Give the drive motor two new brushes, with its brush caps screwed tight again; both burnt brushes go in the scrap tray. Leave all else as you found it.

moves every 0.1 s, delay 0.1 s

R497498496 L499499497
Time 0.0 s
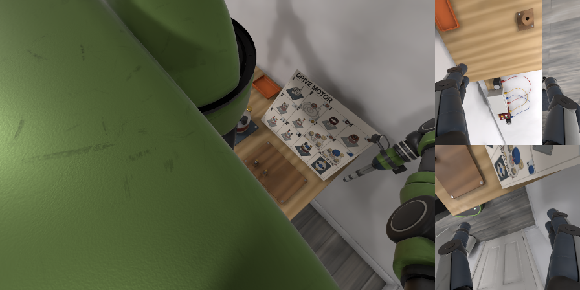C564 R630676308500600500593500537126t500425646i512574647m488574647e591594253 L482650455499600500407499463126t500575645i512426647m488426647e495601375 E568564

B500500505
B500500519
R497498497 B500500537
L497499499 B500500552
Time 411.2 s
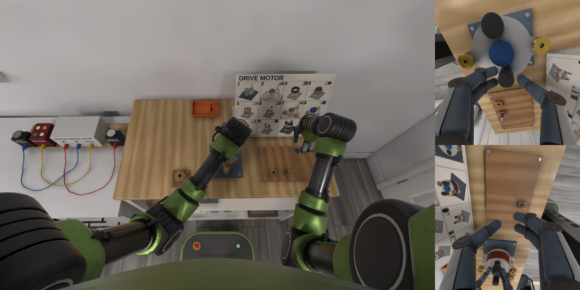C562 R578679346500600499522499402020t500481645i512518646m488518647e558655253 L519690349501600501530499596032t500525646i512476646m488476647e461652266 E500562

hold
hold
hold
Lt500494500i500505501m500506500
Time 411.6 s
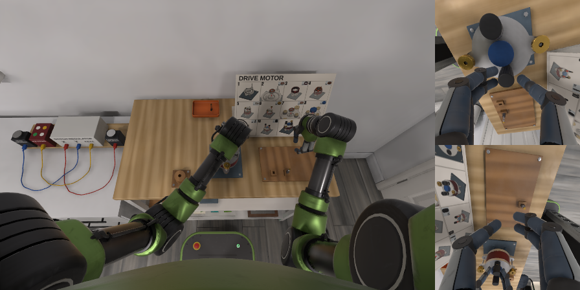C562 R578679346500600499522499402020t500481645i512518646m488518647e558655253 L519690349501600500530499595032t500525646i512476646m488476647e461652266 E500562

Li500505501
Lt500494500i500505500
Lt500494500i500506500m500506500
Lt500494499i500507499m500501499
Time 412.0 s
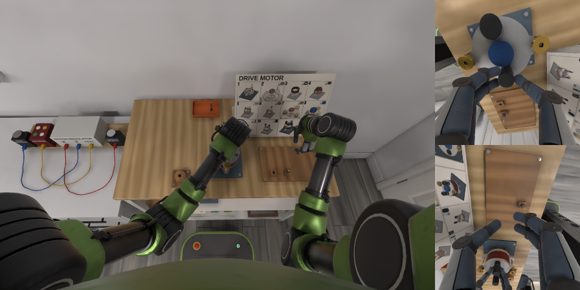C562 R578679346500600499522499402020t500481645i512518646m488518647e558655253 L519690349501600500530499595022t500519646i512481647m488481647e461652267 E500562

Lt500498499i500502499m500502499
Lt500494498i500504498m500505498
L500500499t500491496i500507497m500509497
Lt500492497i500507498m500508498
Lt500492497i500507498
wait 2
L499499499500496500500
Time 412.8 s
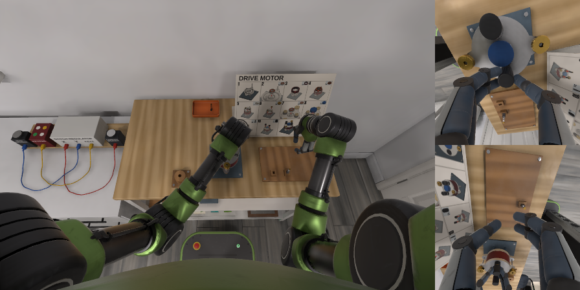C562 R578679346500600499522499402020t500481645i512518646m488518647e558655253 L519690349501600500530500595018t500517645i512482647m488482647e461652266 E500562

L499500499500490500500
L499500499500484500500
L499499499501479500500
L499499499501477500500
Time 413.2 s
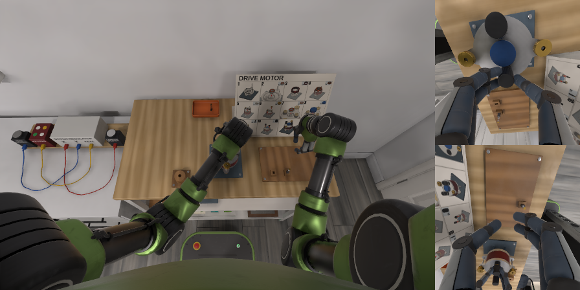C562 R578679346500600499522499402020t500481645i512518646m488518647e558655253 L519690349501600500519500598018t500517645i512482647m488482647e462652267 E500562

L499499499500475500500
L499499499500475500500t500491497i500507498m500508497
L500500499500475500500m500509497
L500499499500475501500
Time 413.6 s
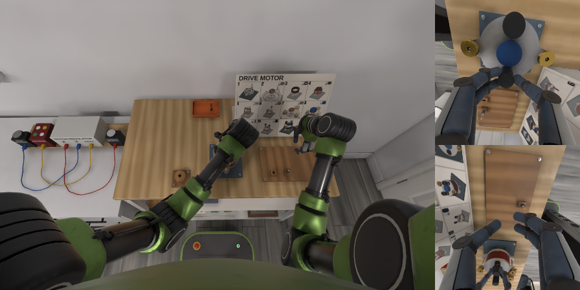C562 R578679346500600499522499402020t500481645i512518646m488518647e558655253 L519690349501600501491500600018t500517645i512482647m488482647e464651268 E500562

L500499499500475501500t500490496i500508497
L500499499500474500500t500489496i500509497m500510497
L500499499500474500500
L501499499500475500500
